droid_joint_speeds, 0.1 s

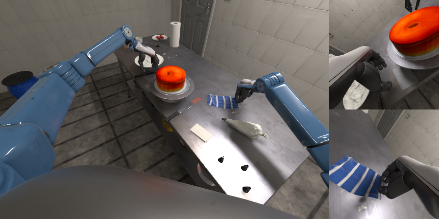R joints 44 40 -39 92 34 -71 33, 870 -315 47, 7 0 -100, 100 0 7, 20, tips 21 46 176, 30 87 178, 6 87 178, -18 88 172, -39 91 155. L joints 75 37 -65 54 95 -67 -43, 948 332 133, 0 0 -100, -61 79 0, 60, tips 21 -26 177, 30 -107 178, 6 -107 178, -18 -108 172, -39 -110 155. Torso joints 381. Camera 137 19 652, 65 16 -75, 23 -97 0

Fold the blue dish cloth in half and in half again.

[-0.06, -0.02, -0.01, -0.05, -0.05, 0.09, 0.01, 0.85, 0.000, 0.000, 0.000, 0.000, 0.000, 0.000, 0.000, 0.000, 0.000, 0.000, 0.000, 0.000, 0.000, 0.000, 0.000, 0.00, 0.00, 0.00, 0.00, 0.00, 0.00, 0.00, 0.56, 0.000, 0.000, 0.000, 0.000, 0.000, 0.000, 0.000, 0.000, 0.000, 0.000, 0.000, 0.000, 0.000, 0.000, 0.000, 0.000]
